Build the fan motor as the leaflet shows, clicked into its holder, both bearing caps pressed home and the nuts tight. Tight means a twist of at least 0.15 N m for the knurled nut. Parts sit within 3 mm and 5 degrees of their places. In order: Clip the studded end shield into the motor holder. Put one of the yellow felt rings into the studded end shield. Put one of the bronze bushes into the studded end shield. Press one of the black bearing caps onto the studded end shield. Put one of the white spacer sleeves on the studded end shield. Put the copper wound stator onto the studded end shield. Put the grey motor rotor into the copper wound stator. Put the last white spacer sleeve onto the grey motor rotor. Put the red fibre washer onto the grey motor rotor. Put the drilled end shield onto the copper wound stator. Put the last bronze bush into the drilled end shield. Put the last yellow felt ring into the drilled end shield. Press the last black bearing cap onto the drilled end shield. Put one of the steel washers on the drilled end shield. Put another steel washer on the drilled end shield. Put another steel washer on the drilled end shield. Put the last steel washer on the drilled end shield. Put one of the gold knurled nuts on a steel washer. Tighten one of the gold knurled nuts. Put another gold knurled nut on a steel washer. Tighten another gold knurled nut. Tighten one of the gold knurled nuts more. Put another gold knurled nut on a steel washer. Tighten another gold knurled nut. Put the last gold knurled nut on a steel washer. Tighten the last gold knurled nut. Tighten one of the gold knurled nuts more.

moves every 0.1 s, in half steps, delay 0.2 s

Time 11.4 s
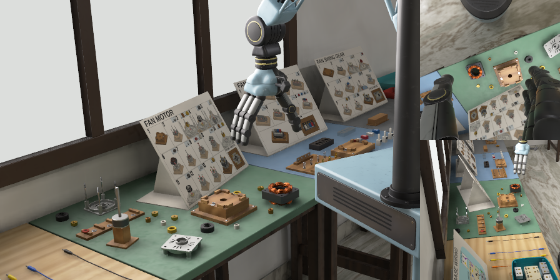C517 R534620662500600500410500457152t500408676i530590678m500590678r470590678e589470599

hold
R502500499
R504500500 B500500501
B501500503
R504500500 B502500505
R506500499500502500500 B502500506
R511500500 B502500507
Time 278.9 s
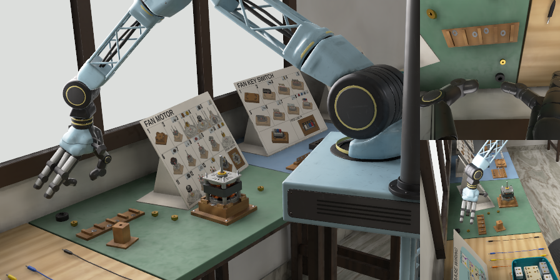C517 R397654664486598515428500431043t500466658i530625657m500532660r470624657e491517624

R448560517502492504500
R463544510502494504500
R480520505501496502500
R495506502
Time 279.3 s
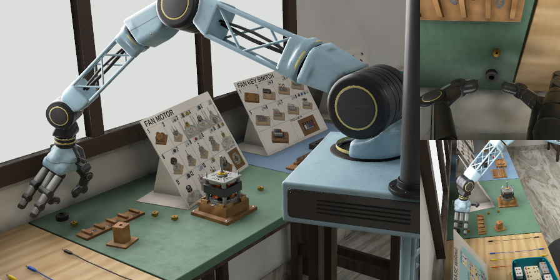C517 R384668667485598514434501425043t500466658i530625657m500532660r470624657e484535627

hold
hold
hold
R499506503
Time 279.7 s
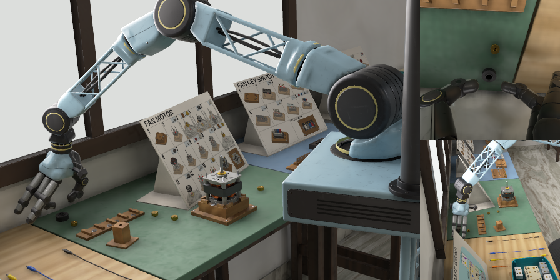C517 R383669668485598514435501424043t500466658i530625657m500532660r470624657e483536627

R497512503
R495522504
R494526507
R494528507
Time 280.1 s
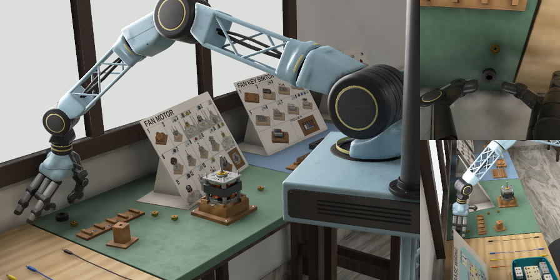C517 R382671668485598514435500424043t500466658i530625657m500532660r470624657e483538628

R494528507
R494520507
R495516504
hold
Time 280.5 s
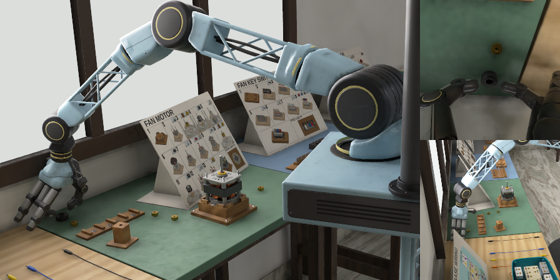C517 R381677670485598514434501424043t500466658i530625657m500532660r470624657e481544629

hold
hold
hold
hold
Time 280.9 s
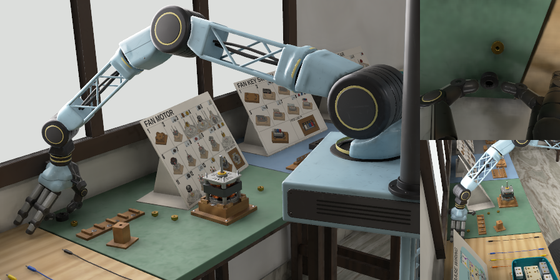C517 R380679670485598514435501424043t500466658i530625657m500532660r470624657e481545629

R500500500
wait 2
Rt500505500m500497500
Rt500506500m500495500
Rm500495500
Rt500504500m500495500
Rt500503500m500495500
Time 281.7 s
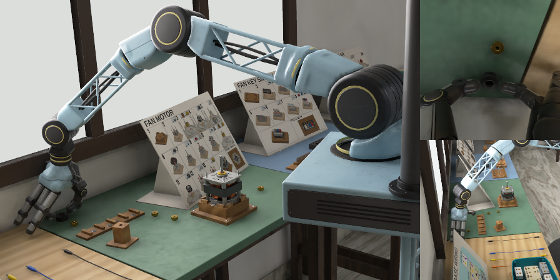C517 R380679670485598514435500424035t500470658i530625657m500528660r470624657e481545629

Rm500495500
Rt500499499m500499499
Rt500500498i500498502m500496498r500498502
Rt500503498i500494505m500494497r500493506
Ri500493506r500493506
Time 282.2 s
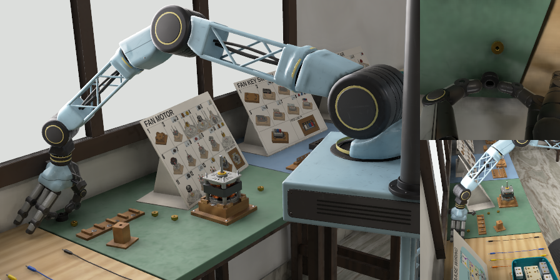C517 R380679670485598514435500424030t500472658i530625657m500525660r470624657e481545629

Rt500505498i500492506m500493497r500492506
Ri500492506r500492506
Ri500492506r500492506
Ri500492505r500492505
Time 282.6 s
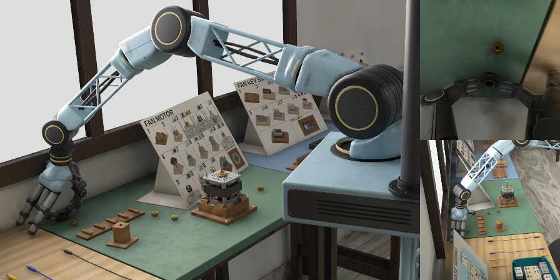C517 R380679670485598514435501424030t500471658i530616664m500524660r470616664e481545629

Ri500492505r500492505
R502502499i500492505r500492505
R502502499i500492505r500492504
hold
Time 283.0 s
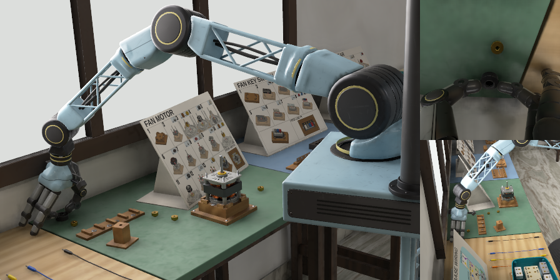C517 R380678670484598514435500424030t500471658i530610668m500524660r470606671e481545629

Ri500492505r500496502
Rr500495502
hold
R501502502t500507497i500494503m500490496r500498501
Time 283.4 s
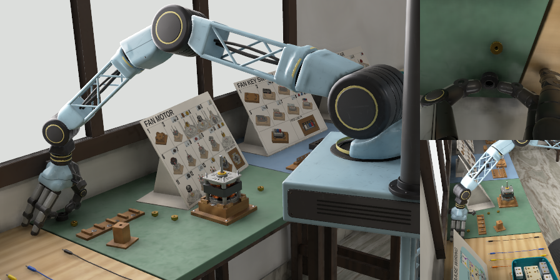C517 R380678670484598513434499425030t500471658i530607670m500524660r470598675e481545629

R503498501t500508497m500488495e503498501
R502492499i500494503
R502488499i500493504r500499500
R501484497i500493504
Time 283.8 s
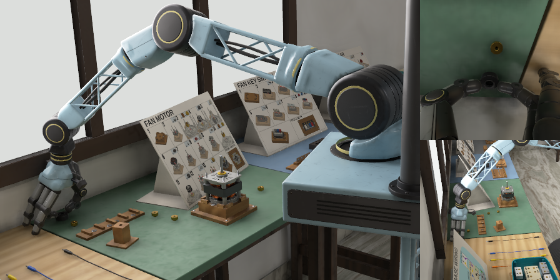C517 R381677670484598513434500425029t500471658i530604672m500524660r470596676e482544630

R503480497
R505476496
R505474496
R503474497
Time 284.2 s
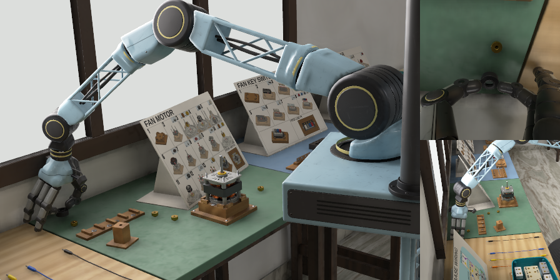C517 R381673669485598514435500424029t500471658i530597676m500524660r470595676e483541629

R503480497
R501486497
R500492500
hold
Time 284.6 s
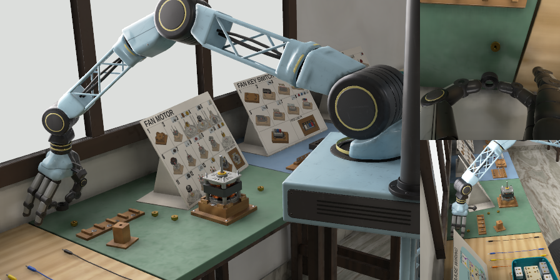C517 R382669668485598514435500424029t500471658i530597676m500524660r470595676e484537628

hold
hold
hold
R513486494500502500500
R528468489500504500500
